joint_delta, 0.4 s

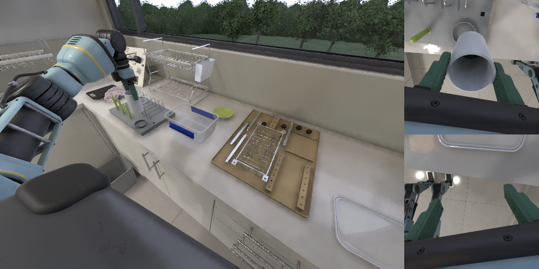R joints 125 79 -74 123 108 -111 36, 353 -381 1108, 0 0 -100, 20 -98 0, 90. L joints 115 57 -70 49 77 -106 -27, 549 591 1058, 0 0 -100, -31 -95 0, 59. Torso joints 437. Base. Head 26 43. Camera 171 38 1353, 65 33 -68, 45 -89 0

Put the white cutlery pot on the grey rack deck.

R500500500500500501500500 L501499500498499500499490 B499502505
